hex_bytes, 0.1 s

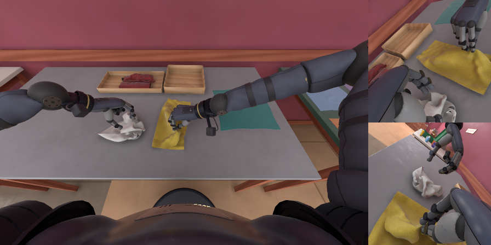R -38 454 299, -31 95 5, -94 -31 14, 0, tips 14 40 125, 24 49 125, 6 51 126, -10 43 56, -22 42 51. L -236 402 294, 18 98 -11, -59 2 -81, 44, tips 15 -17 124, 23 -77 125, 7 -77 125, -10 -40 66, -21 -39 59. Base. Head 0 54. Camera 522, 0 81 58, 100 0 0

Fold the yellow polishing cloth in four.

7FD7B683B86980C7E2FE6800800800800800800800800800800800800800800800800800800800800800894800800800800800800800800800800800800800800800800800800800800
